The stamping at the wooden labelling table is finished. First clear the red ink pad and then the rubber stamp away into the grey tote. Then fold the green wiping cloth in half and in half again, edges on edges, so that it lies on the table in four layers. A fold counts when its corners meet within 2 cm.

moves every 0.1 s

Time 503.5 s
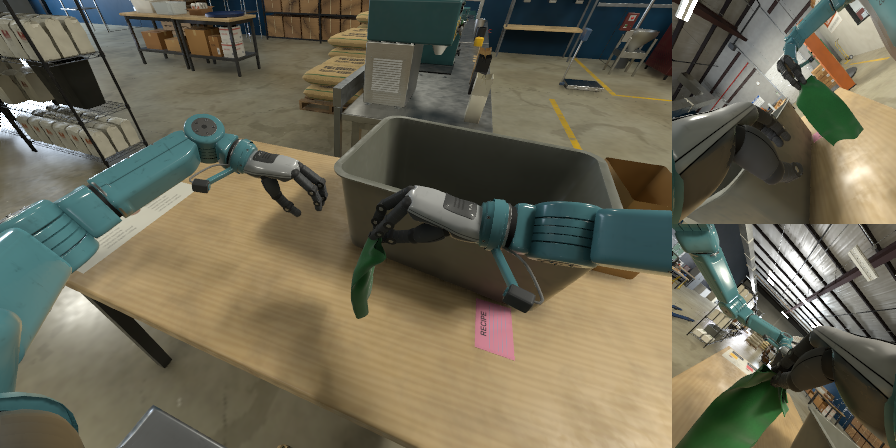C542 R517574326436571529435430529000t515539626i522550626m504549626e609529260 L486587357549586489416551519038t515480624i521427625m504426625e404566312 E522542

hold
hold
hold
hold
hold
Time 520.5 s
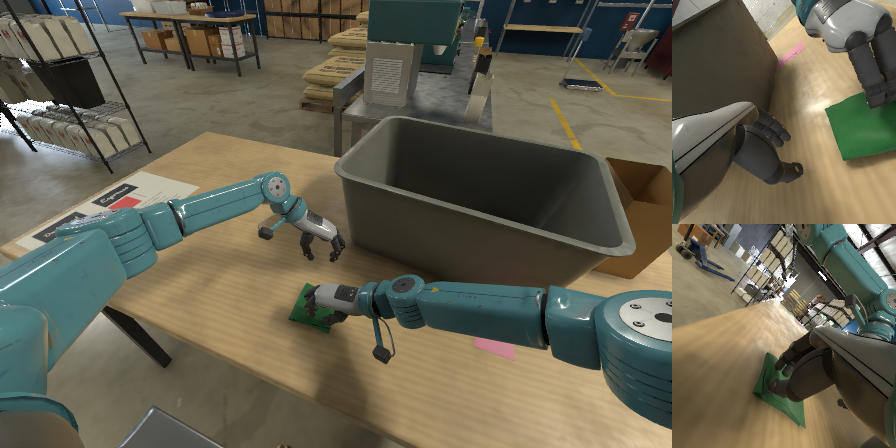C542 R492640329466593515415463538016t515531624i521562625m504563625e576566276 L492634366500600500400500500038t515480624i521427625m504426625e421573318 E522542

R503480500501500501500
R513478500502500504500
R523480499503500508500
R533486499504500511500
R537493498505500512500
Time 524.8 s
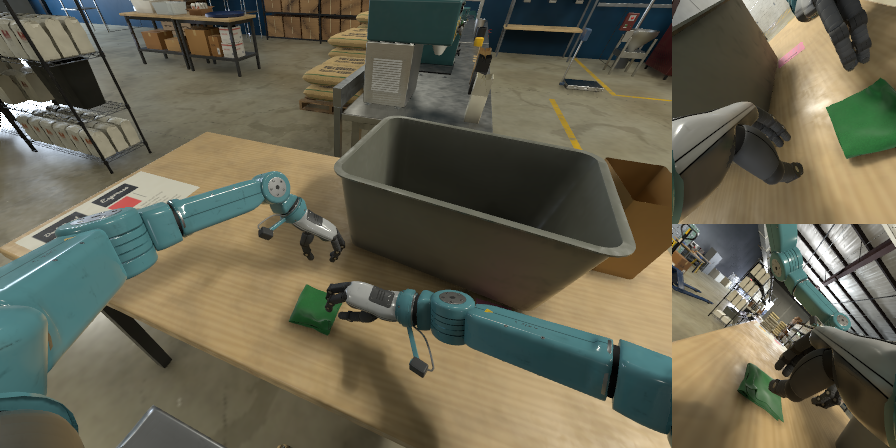C542 R503630327446580525427440533016t515531624i521562625m504563625e593577264 L492634366500600500400500501038t515480624i521427625m504426625e421573318 E522542

R531496505
R526497504501500502500
R519497504
R513499502
R506499501
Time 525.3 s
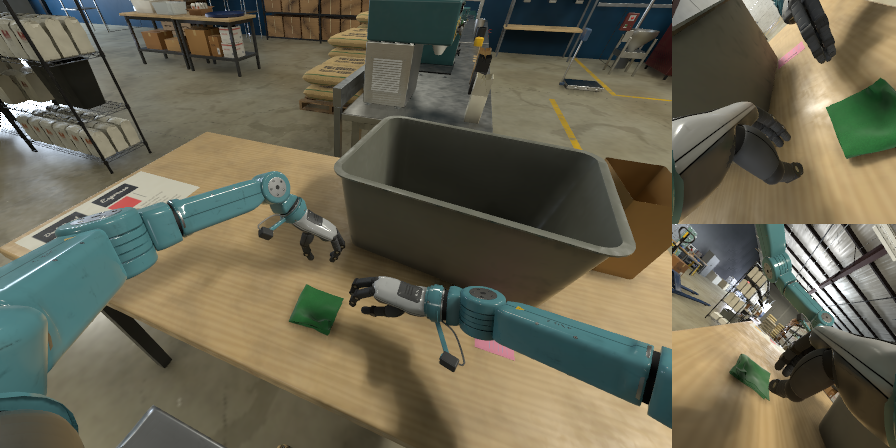C542 R514628328444579525428438533016t515531624i521562625m504563625e599576260 L492634366500600500400500500038t515480624i521427625m504426625e421573318 E522542

hold
R500500500
hold
R501499500t500497500i500503500m500503500 L499499500t500503500i500497500m500497500
R506495497500501500500t500491500i500509500m500509500 L493494500500499500500t500509500i500491500m500492500
R513489494500502499500t500486500i500514500m500514500 L487487500500498500500t500514500i500486500m500487500
R519482491499503499500t500483500i500517500m500516500 L479480499500497500500t500513500i500487500m500488500
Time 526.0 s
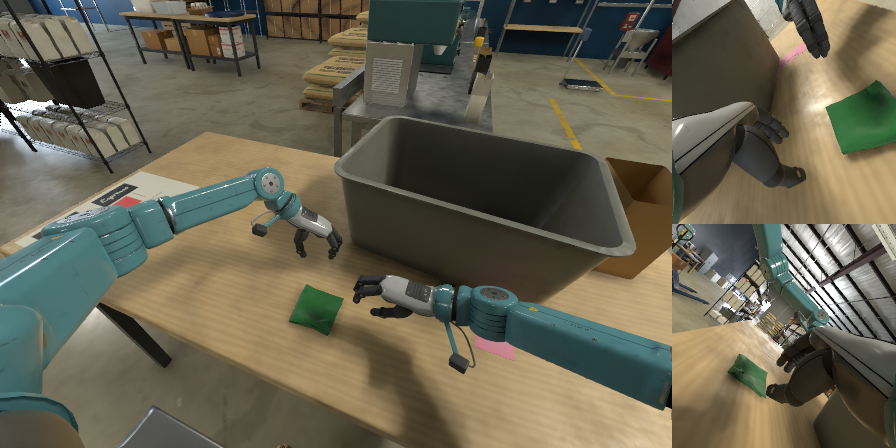C542 R517626327445579526428439534032t515524624i521570625m504571625e602574258 L489631366499600500400499499054t515487624i521419626m504419626e418571317 E522542

R525477488499504499500i500512500 L474476499500497500500m500492500
R529473486500505499500 L469472499500497500500
R531471485499505499500 L467469499500496500500
R529473486499504499500 L469471499500496500500
R524477488499504500500 L473475499500497499500
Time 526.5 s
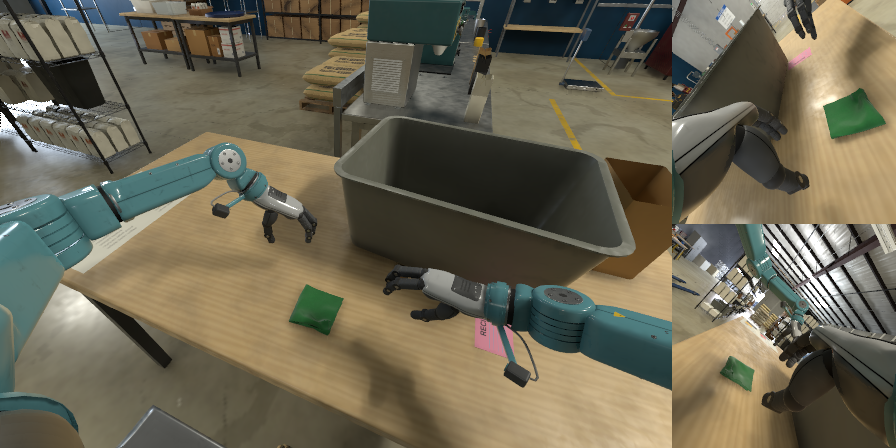C542 R533611320449581530430441541055t515512624i521582625m504582625e617561248 L472615366500600501400500492070t515496624i521411625m504411626e404564313 E522542

R519483491500503500500 L479481500500498500500
R515487494500502500500 L484486500499498500500
R510491496 L490490500
R506494497499501500500 L493494500
hold
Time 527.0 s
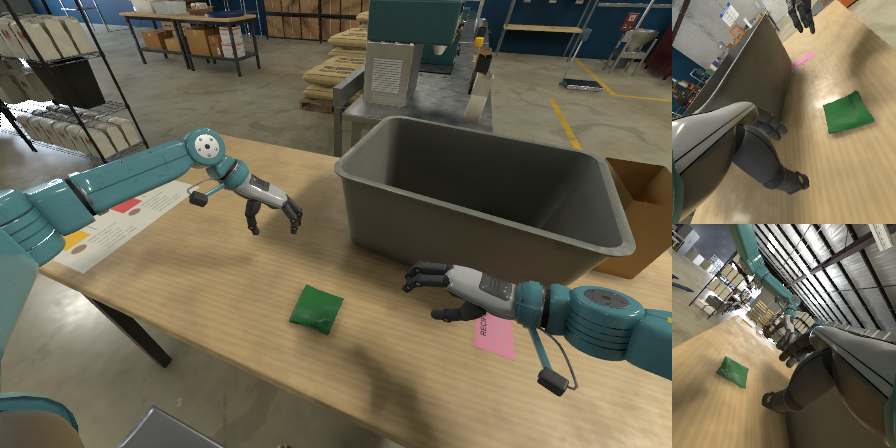C542 R539606317450581531432441544055t515511624i521582625m504582625e622556242 L465609366500600500401500490070t515496624i521411625m504411626e398560310 E522542

R501499500
L500500500
hold
hold
hold
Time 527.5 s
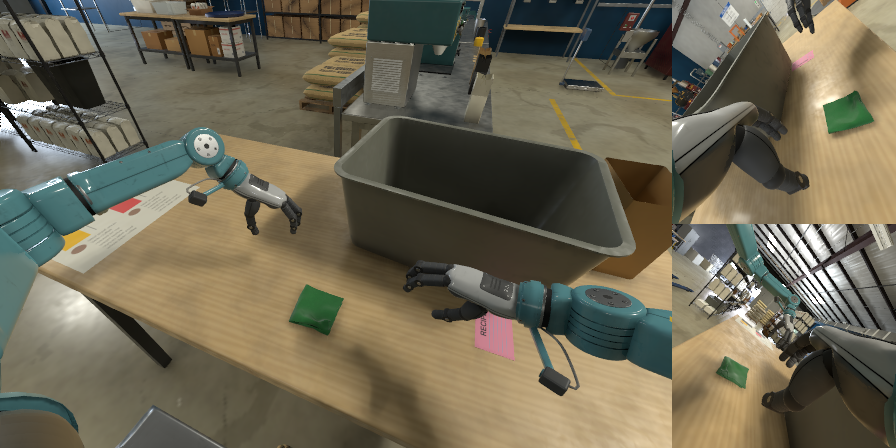C542 R539606317450581531432441544055t515511624i521582625m504582625e622555242 L465609366500600500401500490070t515496624i521411625m504411626e398560310 E522542

hold
hold
hold
hold
hold
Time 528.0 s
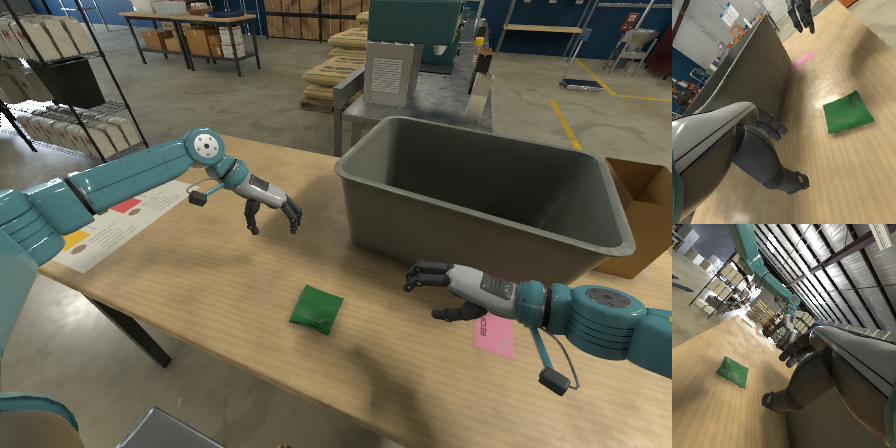C542 R539606317450581531432441544055t515511624i521582625m504582625e622555242 L465609366500600500401500490070t515496624i521411625m504411626e398560310 E522542

done
